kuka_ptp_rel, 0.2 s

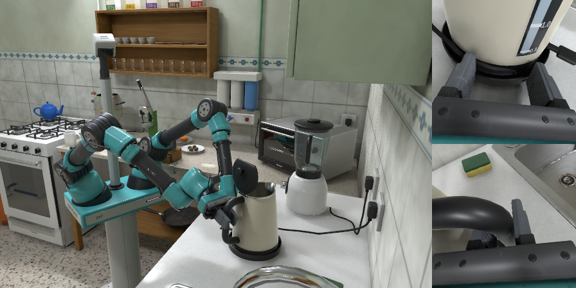R joints -14 55 80 -138 32 -54, 891 -8 146, 94 -1 -35, 1 -100 4, 23. L joints 3 48 100 -55 -39 -169, 809 167 34, 74 -61 -29, -64 -77 0, 70. Camera 1522 -588 667, -73 61 -31, 64 77 1

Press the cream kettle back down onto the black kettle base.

R: PTP_REL {A1 0.34, A2 -0.10, A3 -0.32, A4 -1.29, A5 -1.25, A6 0.75}
R: GRIP(0.1)
L: PTP_REL {A1 -0.20, A2 -0.14, A3 0.40, A4 0.50, A5 -0.06, A6 -0.43}
L: GRIP(69.8)
